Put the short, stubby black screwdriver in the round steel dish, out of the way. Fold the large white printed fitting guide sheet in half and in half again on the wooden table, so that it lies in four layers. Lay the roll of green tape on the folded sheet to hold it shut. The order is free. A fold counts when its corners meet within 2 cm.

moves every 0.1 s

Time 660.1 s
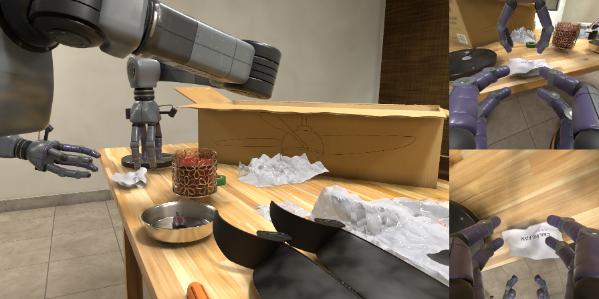C510 R442557521503600501499501400080t522451676i522550676m478550676r478450676e514493444 L398560520597523503503500400050t522535676i522466676m478466676r478535676e256495463

R498500496500517500500i500495500m500495500r500505500
R498501496500517500500t500505500r500505500
R498501495500517500500t500505500i500495500m500495500r500505500
R498500495500516501500t500505500i500495500m500495500r500505500
R499500496501516501500t500505500i500495500m500495500r500505500
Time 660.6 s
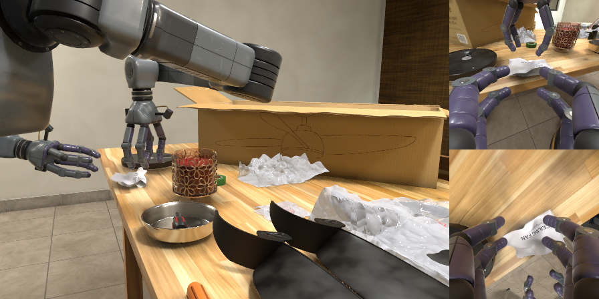C510 R441557519502600500467501406064t522458676i522542676m478542676r478458676e514495443 L398560520597523503503500400050t522535676i522466676m478466676r478535676e256495463

R499500496501517500500t500505500i500495500m500491500r500505500
R498501496500517500500t500505500i500494500m500494500r500505500
R497501495500517501500t500506500i500491500m500491500r500509500
R498500495500517501500t500506500i500494500r500505500
R499500495500517500500t500509500i500491500m500494500r500508500
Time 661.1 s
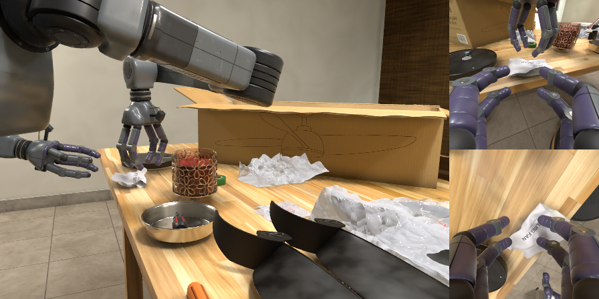C510 R440557516502600500437501422047t522467676i522533676m478532676r478467676e514497441 L398560520597523503503500400050t522535676i522466676m478466676r478535676e256495463

R498500496500517500500t500506500m500494500
R498500496500517501500t500506500i500494500m500494500r500509500
R498501495500516501500t500506500i500494500m500494500r500505500
R498501495500516500500t500506500i500494500m500494500r500508500
R498500496500517500500t500506500i500494500m500494500
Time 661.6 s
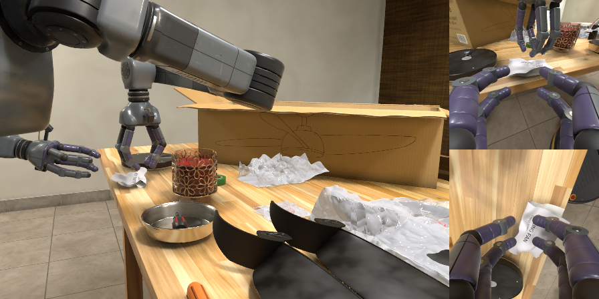C510 R439557514501600500416501446027t522477676i522523676m478524676r478477676e514499440 L398560520597523503503500400050t522535676i522466676m478466676r478535676e256495463

R498500496500517501500t500506500i500494500m500494500r500509500
R499501495500517501500t500506500i500494500m500494500r500506500
R498501495500517500500t500506500i500494500m500494500r500506500
R498500496500517500500t500506500i500494500m500494500r500506500
R498500496500515501500t500506500i500494500m500494500r500506500
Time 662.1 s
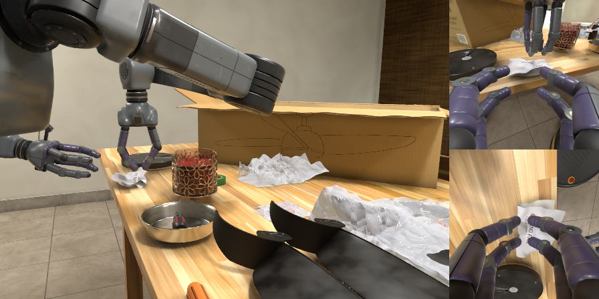C510 R438558511500600500403500477009t522487676i522515677m478515677r478486676e514501439 L398560520597523503503500400050t522535676i522466676m478466676r478535676e256495463

R499503497500509501500t500506500i500494500m500494500r500506500
R499506499500503501500t500506500i500493500m500494500r500506500
R500508500i500493499m500493499r500506499
R500508500500500501500t500506497i500491496m500491496r500508496
R500507500500500502500t500513494i500482491m500482492r500517492
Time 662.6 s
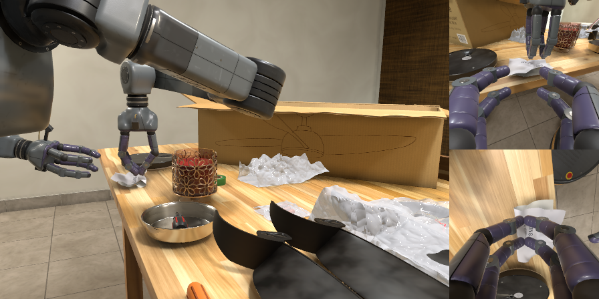C510 R437561511498600500402498482000t522493676i522508676m478508676r478493676e515502437 L398560520597523503503500400050t522535676i522466676m478466676r478535676e256495463

R500507500t500507497i500490496m500490496r500509496
R500507500499500501500t500504499i500495498m500495498r500505499
R500508500499500501500m500496498
R500508500500500501500t500503498i500495498r500505498
R500507499500500501500t500503498
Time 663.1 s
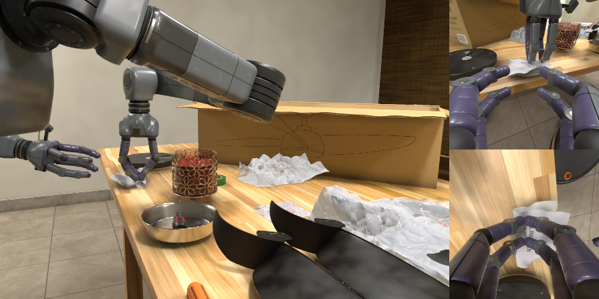C510 R437565511496600499402496482000t522493676i522508676m478508676r478493676e514504436 L398560520597523503503500400050t522535676i522466676m478466676r478535676e256495463

R500507499500500502500t500510495i500485493m500485493r500515493
R500507500t500518491i500474486m500474486r500525486
R500507500500500501500t500521489i500470483m500470483r500529483
R500508500500500501500i500470483
hold
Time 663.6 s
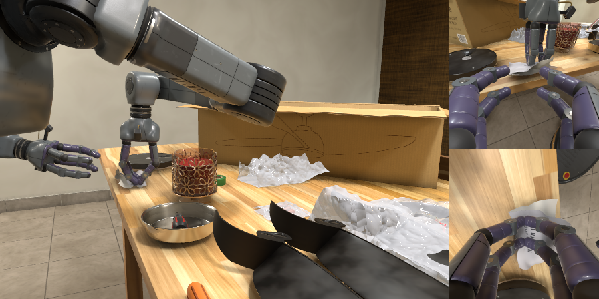C510 R437568511493600499402493482000t522495675i522508676m478507675r478494675e515505435 L398560520597523503503500400050t522535676i522466676m478466676r478535676e256495463

hold
hold
R500500500
hold
hold
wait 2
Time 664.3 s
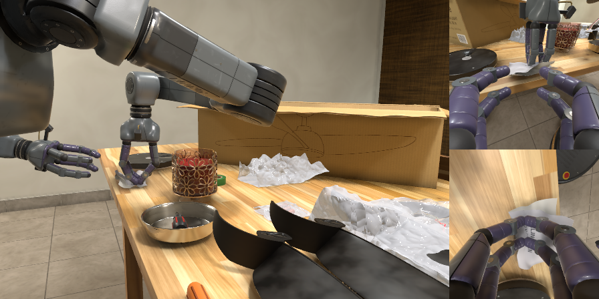C510 R437568511493600499402493482000t522495675i522508676m478507675r478494675e515505435 L398560520597523503503500400050t522535676i522466676m478466676r478535676e256495463

R500502500t500518490i500471484m500472485r500527485
R500504500t500510494i500481490m500482491r500517491
Rt500497499i500498497m500499498r500500498
Rt500494501i500504500m500504500r500495501
R500503500t500488502i500510501m500510501r500489501
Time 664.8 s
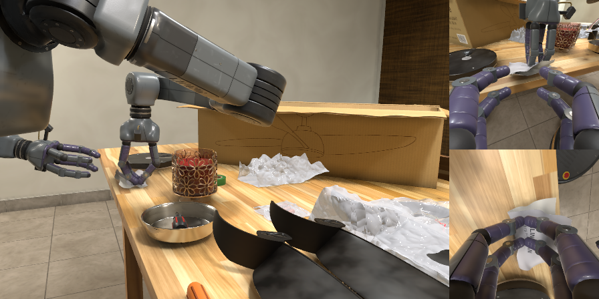C510 R437568511493600499402493482000t522493674i522509675m478508675r478492674e514506435 L398560520597523503503500400050t522535676i522466676m478466676r478535676e256495463

hold
R500503500500500499500t500484502i500512501m500513501r500486501
Rt500486503i500509501r500488502
R501503500t500483502i500511500m500514501r500487501
Rt500483502i500511500m500515501r500486501
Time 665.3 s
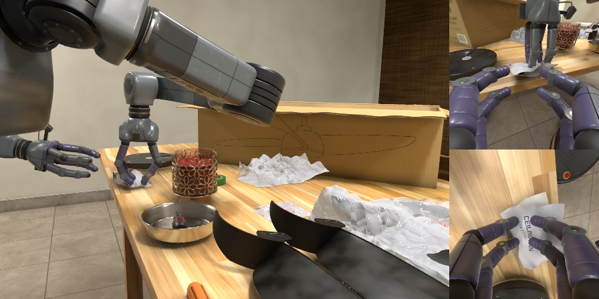C510 R436568511494600499402494483021t522481675i522521676m478519675r478480675e514506435 L398560520597523503503500400050t522535676i522466676m478466676r478535676e256495463

R501503499t501485502m500513501
Rt501486502i500508500m500512501r500488501
Rt500498501i500497500m500499501r500502500
R501503500500499499500t500508499i500485497m500488498r500514497
Rt500517496i500476493m500477494r500525493
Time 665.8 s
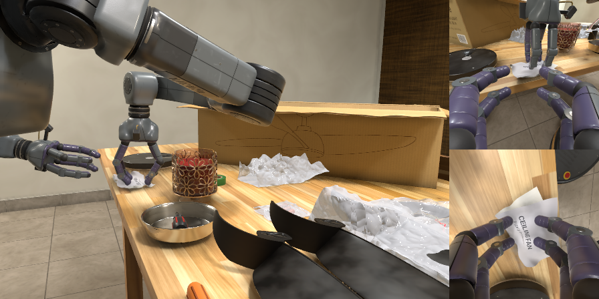C510 R437568511495600499402495482033t522473675i522525675m478525675r478474675e514505435 L398560520597523503503500400050t522535676i522466676m478466676r478535676e256495463

R500503500500500500500t500518494i500476491m500476491r500525491
Rt500507497i500491496m500490496r500510496
Rt500493503i500509504m500509504r500491504
Rt500480505i500525507m500523506r500477506
Rt500481505i500524507m500523506r500477506
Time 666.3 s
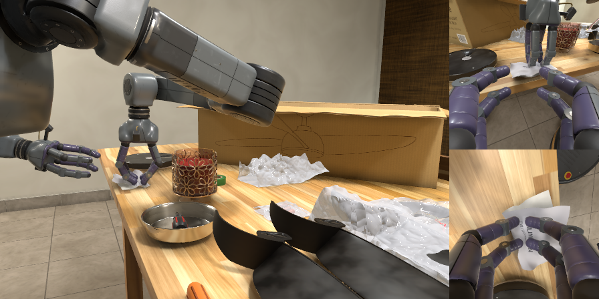C510 R437569511495600499402495482015t522482673i522515673m478516673r478485673e514506435 L398560520597523503503500400050t522535676i522466676m478466676r478535676e256495463

R500500500500500499500t500482503i500517503m500518503r500483503
Rt500486503m500513502r500491502
Rt500490502i500505501m500511502r500495501
Rt500492502i500504501m500509501
Rt500492502r500496501
Ri500504501
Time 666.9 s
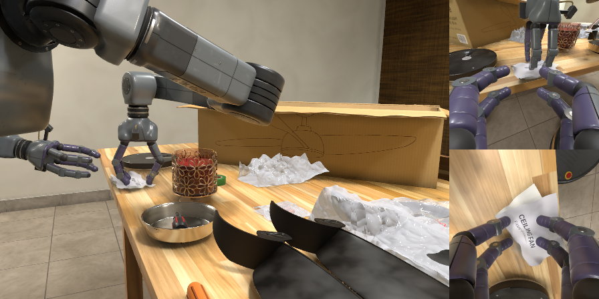C510 R436568511496600500402496482044t522468676i522531676m478532675r478468676e514505436 L398560520597523503503500400050t522535676i522466676m478466676r478535676e256495463

R500503499m500508502
hold
Rm500507502
Rt500496501i500501500m500505501r500500501
R499501499500500498500t500503499i500494498m500495499r500507498
R497498498501500494500t500512497i500482495m500483495r500518495
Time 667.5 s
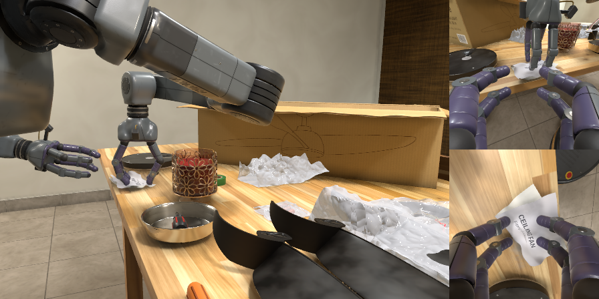C510 R436568511497600500402497482044t522467676i522531675m478532676r478469676e514505436 L398560520597523503503500400050t522535676i522466676m478466676r478535676e256495463

R495495498501500492500t500521494i500472491m500472491r500528490
R494493498501500492500t500521493i500473490m500472490r500527490
R495495498501500493500t500516495i500480493m500480493r500520493
R496498498501500495500t500490506i500514508m500513508r500487508
R497500499501500497500t500490506i500514508m500511507r500488507
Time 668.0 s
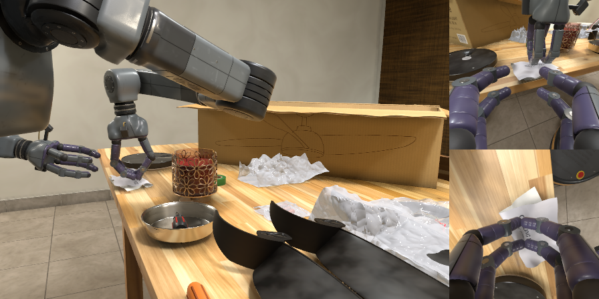C510 R434566510510599502402511482000t522487671i522505669m478509670r478492670e511504442 L398560520597523503503500400050t522535676i522466676m478466676r478535676e256495463

R496500499501500497500t500492505i500513507m500510506r500489506
R495500499500500497500t500500501i500502501m500501501r500498501
R496501498500500497500t500501500i500502501m500501501r500499501
R496501498501500497500t500502499i500499500m500499500r500501500
R496500499501500498500t500508497i500490496m500489496r500511496
